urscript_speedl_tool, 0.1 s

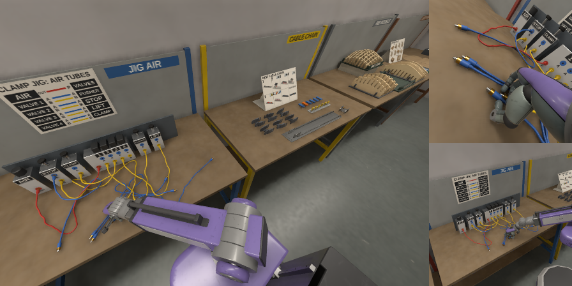R -502 841 264, -4 100 -5, -91 -1 42, 8, tips 17 29 104, 18 67 105, 7 37 86, -9 31 79, -18 32 70. Base. Camera 838, 0 73 68, 100 0 0

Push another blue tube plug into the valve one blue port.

speedl(in_tool([0.026, 0.003, 0.006, 0.00, 0.00, 0.00]), a=5)
rq_move(249)
set_thumb([0.000, 0.024, 0.000])
set_index([0.010, -0.025, -0.006])
set_middle([0.000, 0.000, 0.000])
set_ring([0.000, 0.000, 0.000])
set_little([0.000, 0.000, 0.000])
set_base([0.000, 0.000, 0.00])
